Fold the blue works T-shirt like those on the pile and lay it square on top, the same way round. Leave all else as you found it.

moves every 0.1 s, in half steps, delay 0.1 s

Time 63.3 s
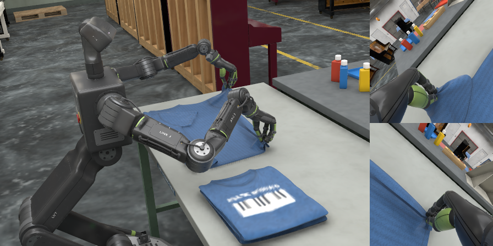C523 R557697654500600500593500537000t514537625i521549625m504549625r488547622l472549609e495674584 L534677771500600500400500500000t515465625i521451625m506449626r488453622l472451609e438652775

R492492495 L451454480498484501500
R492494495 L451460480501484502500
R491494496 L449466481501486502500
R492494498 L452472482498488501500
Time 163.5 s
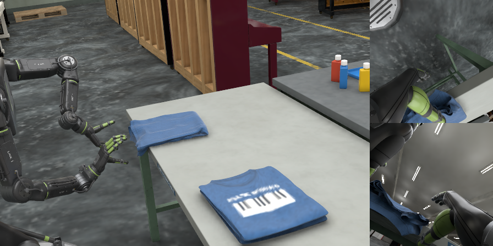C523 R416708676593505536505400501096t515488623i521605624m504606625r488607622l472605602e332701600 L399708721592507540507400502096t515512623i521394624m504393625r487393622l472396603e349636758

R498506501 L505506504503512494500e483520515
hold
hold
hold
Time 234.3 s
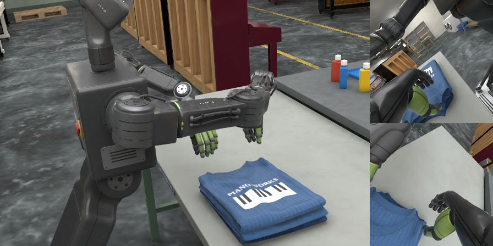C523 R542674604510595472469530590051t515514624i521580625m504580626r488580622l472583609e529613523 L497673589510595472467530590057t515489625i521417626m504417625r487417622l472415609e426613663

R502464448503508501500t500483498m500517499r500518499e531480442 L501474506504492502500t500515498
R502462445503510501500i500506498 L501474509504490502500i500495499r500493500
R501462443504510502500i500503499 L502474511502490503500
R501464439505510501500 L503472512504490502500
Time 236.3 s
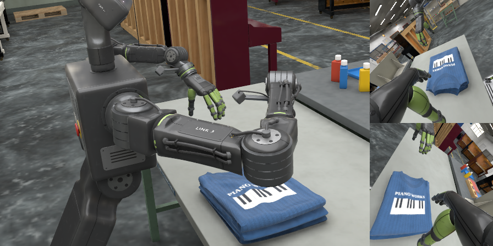C523 R548645527502600491511509599096t515488623i521606624m504606625r488607621l472604602e527603435 L502647607506599492428510568096t515512623i521395624m504394625r487393622l472396602e416602663

R504496428505512501500 L502490515504488502500
R503496431504512500500 L502490515504488502500
R503496433504510500500 L504492514506488503500
R503498438503510501500 L504494511505490504500
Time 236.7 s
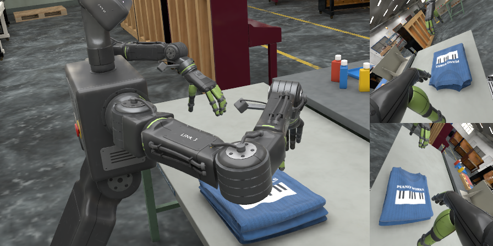C523 R549644511501600495520505598096t515488623i521606624m504606625r488607621l472604602e515602421 L503645611504600495421506561096t515512623i521395624m504394625r487393622l472396602e416601663

R503498442503510501500 L502496511504492502500
R502498448504508500500 L502496511503492501500
R502498452504508500500 L500496512504492502500
R500498456503508501500 L501496509504492502500
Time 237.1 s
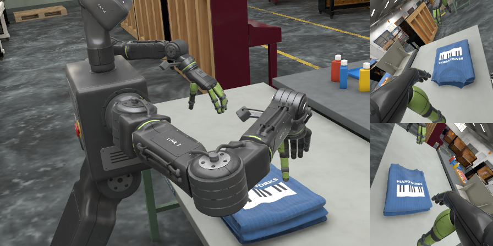C523 R550644498500600498527502596096t515488623i521606624m504606625r488607621l472604602e504601413 L504644613502600498417503556096t515512623i521395624m504394625r487393622l472396602e417601664

R499498463503506501500 L502498508503494501500
R501500478
hold
R497498499
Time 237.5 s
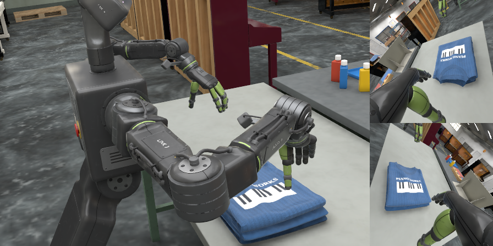C523 R550644491500600500531500595096t515488623i521606624m504606625r488607621l472604602e497601410 L504644615501600500415500552096t515512623i521395624m504394625r487393622l472396602e417601664

hold
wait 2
R498498501 L497498502
R497498502
R497498502
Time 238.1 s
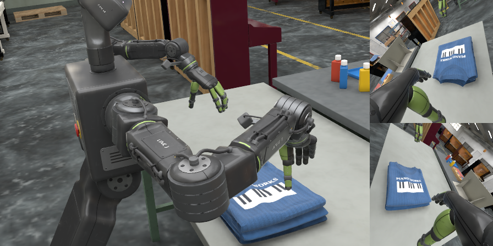C523 R550644491500600500531500595096t515488623i521606624m504606625r488607621l472604602e497601410 L504644615501600500415500552096t515512623i521395624m504394625r487393622l472396602e417601664

hold
hold
hold
hold
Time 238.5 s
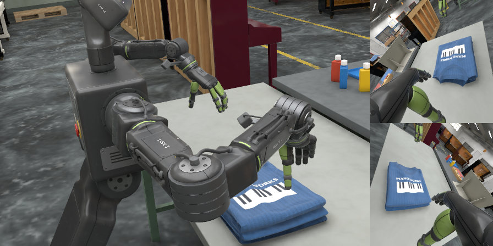C523 R550644491500600500531500595096t515488623i521606624m504606625r488607621l472604602e497601410 L504644616501600500415500552096t515512623i521395624m504394625r487393622l472396602e417601664

hold
hold
hold
hold
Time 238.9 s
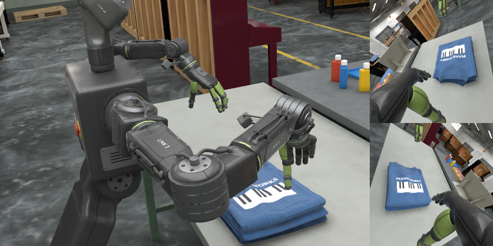C523 R550644491500600500531500595096t515488623i521606624m504606625r488607621l472604602e497601410 L504644616501600500415500552096t515512623i521395624m504394625r487393622l472396602e417601664

hold
hold
hold
hold
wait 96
done
